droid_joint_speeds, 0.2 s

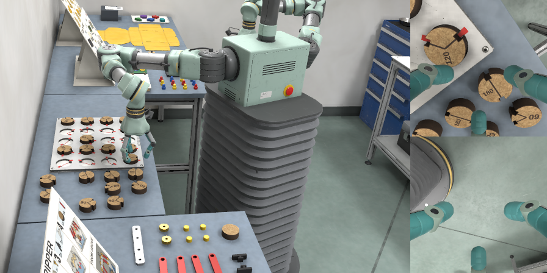R joints 115 49 -108 117 -107 101 -73, 431 -237 179, 0 0 -100, 27 -96 0, 59, tips 0 -38 147, 33 19 147, -33 19 146. L joints 85 41 99 139 -49 -109 -85, 23 510 68, 0 0 -100, -51 -86 0, 59, tips 0 37 146, 32 -18 146, -33 -19 146. Torso joints 336. Base. Camera -1298 1136 932, 73 -50 -47, -53 -84 8

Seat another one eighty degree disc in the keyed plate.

[0.00, 0.00, 0.00, -0.01, 0.00, 0.00, -0.01, 0.58, 0.000, 0.000, 0.000, 0.000, 0.000, 0.000, 0.000, 0.000, 0.000, -0.12, 0.27, 0.24, -0.16, 0.09, 0.09, -0.14, 0.59, 0.000, 0.000, 0.000, 0.000, 0.000, 0.000, 0.000, 0.000, 0.000, 0.000, 0.000, 0.000, 0.00]
